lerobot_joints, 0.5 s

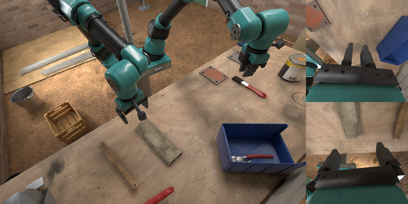R joints -13 32 92 -21 62 8, 645 -207 175, 0 1 -100, 28 -96 -1, 94. L joints -8 39 69 -21 76 -96, 720 275 221, 0 0 -100, 94 -34 0, 23. Camera 1025 -245 680, -60 19 -78, 43 90 -11
{"right_j1.pos": -13.3, "right_j2.pos": 32.1, "right_j3.pos": 92.3, "right_j4.pos": -21.3, "right_j5.pos": 62.0, "right_j6.pos": 8.5, "right_grip.pos": 100, "left_j1.pos": -8.2, "left_j2.pos": 38.9, "left_j3.pos": 69.3, "left_j4.pos": -20.5, "left_j5.pos": 75.7, "left_j6.pos": -95.6, "left_grip.pos": 25}

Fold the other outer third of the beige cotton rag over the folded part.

{"right_j1.pos": -13.7, "right_j2.pos": 31.5, "right_j3.pos": 93.1, "right_j4.pos": -22.3, "right_j5.pos": 62.1, "right_j6.pos": 9.5, "right_grip.pos": 100, "left_j1.pos": -8.2, "left_j2.pos": 38.9, "left_j3.pos": 69.3, "left_j4.pos": -20.6, "left_j5.pos": 75.7, "left_j6.pos": -95.5, "left_grip.pos": 67}
